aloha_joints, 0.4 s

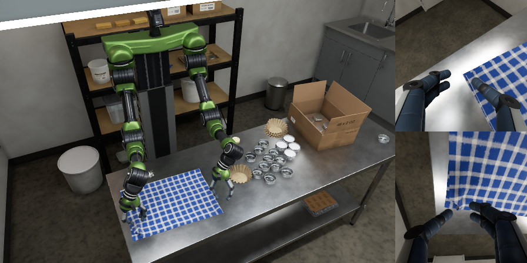R joints 11 48 60 -31 -87 -112, 756 -393 87, 13 9 -99, -18 98 6, 30, tips 0 -24 146, 12 23 146, -12 23 147. L joints -8 49 54 39 -91 51, 812 29 89, 56 -18 -81, -57 -79 -22, 38, tips 0 28 146, 12 -27 147, -12 -27 146. Torso joints 625. Camera 1586 -471 1241, -70 33 -63, 43 90 0
[-0.145, 0.851, 0.944, 0.687, -1.580, 0.896, 0.30, 0.000, 0.028, 0.146, 0.012, -0.027, 0.147, -0.012, -0.027, 0.146, 0.190, 0.839, 1.048, -0.540, -1.513, -1.961, 0.24, 0.000, -0.024, 0.146, 0.012, 0.023, 0.146, -0.012, 0.023, 0.147, 0.625]

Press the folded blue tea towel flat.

[-0.216, 0.849, 0.906, 0.632, -1.412, 1.164, 0.22, 0.000, 0.023, 0.146, 0.012, -0.022, 0.147, -0.012, -0.022, 0.146, 0.181, 0.898, 0.877, -0.547, -1.406, -1.921, 0.28, 0.000, -0.027, 0.146, 0.012, 0.026, 0.146, -0.012, 0.026, 0.147, 0.625]
